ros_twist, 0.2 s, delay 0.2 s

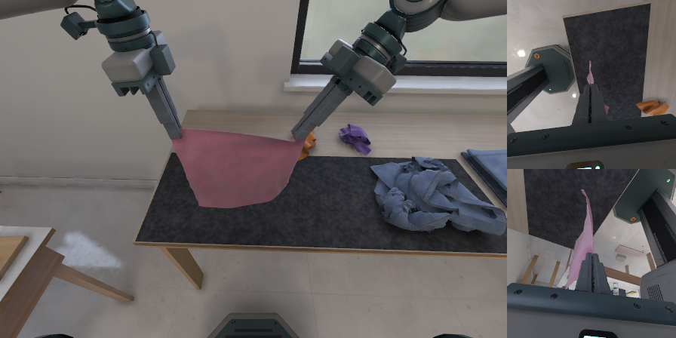R 476 -97 360, -16 55 -82, -96 -28 0, 2. L 482 162 358, -1 -10 -100, 100 -3 0, 2. Base. Head 0 49. Camera 133 -1 639, 66 0 -75, 0 -100 0

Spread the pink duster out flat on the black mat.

right_twist: {linear: {x: 0.000, y: 0.000, z: 0.000}, angular: {x: 0.00, y: 0.00, z: 0.00}}
right_gripper: {position: 0.000}
left_twist: {linear: {x: 0.000, y: 0.000, z: 0.000}, angular: {x: 0.00, y: 0.00, z: 0.00}}
left_gripper: {position: 0.000}
cmd_vel: {linear: {x: 0.000, y: 0.000}, angular: {z: 0.00}}
head: {pan: 0.00, tilt: 0.00}
